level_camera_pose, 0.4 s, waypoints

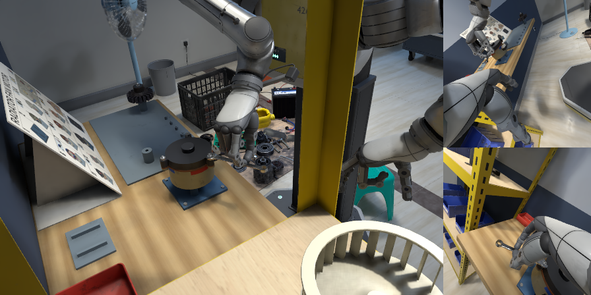R 10 445 589, 4 98 -22, -56 -16 -82, 0, tips 18 43 123, 20 60 124, 7 49 68, -11 47 61. L 267 501 549, 0 100 1, 95 0 -31, 104, tips 9 10 133, 26 -112 134, 7 -112 135, -11 -43 71. Base. Camera 553, -5 56 82, 100 8 0
R502611397504598478444484418000t500500500i500500500m500500500r500500500 L567625387500600501595500469104t500500500i500500500m500500500r500500500 B500500500

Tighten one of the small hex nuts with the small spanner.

R502611396503598479441485421000t501510496i501491495r500499501 L567625387500600501595500469103t500500501m500499500
